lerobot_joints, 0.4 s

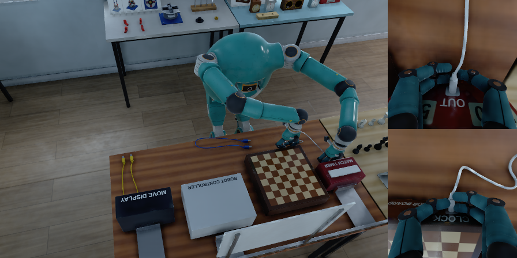R joints 127 24 -92 79 101 -76 -14, 493 94 30, 3 -1 -100, -8 100 -1, 4, tips 0 -12 129, 12 8 130, -12 9 130. L joints 96 61 -62 77 83 -88 -52, 619 268 12, 4 0 -100, -3 100 0, 4, tips 0 12 130, 12 -9 130, -12 -9 130. Torso joints 365. Base. Camera 1158 -575 1178, -60 16 -78, 23 97 2
{"right_j1.pos": 126.9, "right_j2.pos": 23.8, "right_j3.pos": -92.2, "right_j4.pos": 79.0, "right_j5.pos": 100.6, "right_j6.pos": -76.3, "right_j7.pos": -14.0, "right_grip.pos": 3, "right_thumb_x.pos": 0.0, "right_thumb_y.pos": -12.2, "right_thumb_z.pos": 129.2, "right_index_x.pos": 11.5, "right_index_y.pos": 8.4, "right_index_z.pos": 130.1, "right_middle_x.pos": -11.5, "right_middle_y.pos": 9.0, "right_middle_z.pos": 130.4, "left_j1.pos": 96.1, "left_j2.pos": 61.3, "left_j3.pos": -62.0, "left_j4.pos": 76.7, "left_j5.pos": 83.3, "left_j6.pos": -88.2, "left_j7.pos": -51.9, "left_grip.pos": 4, "left_thumb_x.pos": 0.0, "left_thumb_y.pos": 12.3, "left_thumb_z.pos": 129.6, "left_index_x.pos": 11.5, "left_index_y.pos": -9.3, "left_index_z.pos": 130.2, "left_middle_x.pos": -11.5, "left_middle_y.pos": -9.2, "left_middle_z.pos": 130.4, "t1.pos": 364.7, "forward.pos": 0.0, "left.pos": 0.0, "turn_left.pos": 0.0}

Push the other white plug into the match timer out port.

{"right_j1.pos": 126.7, "right_j2.pos": 23.8, "right_j3.pos": -92.2, "right_j4.pos": 78.5, "right_j5.pos": 100.5, "right_j6.pos": -76.3, "right_j7.pos": -14.5, "right_grip.pos": 0, "right_thumb_x.pos": 0.0, "right_thumb_y.pos": -1.1, "right_thumb_z.pos": 122.0, "right_index_x.pos": 11.5, "right_index_y.pos": -1.1, "right_index_z.pos": 124.2, "right_middle_x.pos": -11.5, "right_middle_y.pos": -1.0, "right_middle_z.pos": 124.6, "left_j1.pos": 95.9, "left_j2.pos": 61.6, "left_j3.pos": -62.0, "left_j4.pos": 77.1, "left_j5.pos": 83.3, "left_j6.pos": -88.2, "left_j7.pos": -51.8, "left_grip.pos": 18, "left_thumb_x.pos": 0.0, "left_thumb_y.pos": 20.7, "left_thumb_z.pos": 129.8, "left_index_x.pos": 11.5, "left_index_y.pos": -19.7, "left_index_z.pos": 130.1, "left_middle_x.pos": -11.5, "left_middle_y.pos": -19.8, "left_middle_z.pos": 130.2, "t1.pos": 364.7, "forward.pos": 0.1, "left.pos": 0.0, "turn_left.pos": 0.0}
